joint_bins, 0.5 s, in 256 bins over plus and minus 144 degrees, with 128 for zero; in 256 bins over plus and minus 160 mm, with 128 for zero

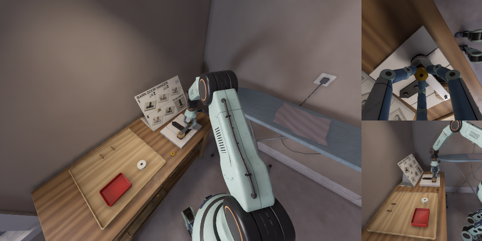R joints 13 49 81 1 42 -150, 552 -138 82, -1 -1 -100, -72 69 0, 24, tips 0 -20 146, 17 10 147, -17 10 146. Torso joints 282. Base. Camera 43 177 790, 60 -27 -75, -42 -91 0

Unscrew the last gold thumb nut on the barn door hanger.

128 128 128 128 128 128 58 128 118 130 138 136 132 119 133 131 128 128 128 128
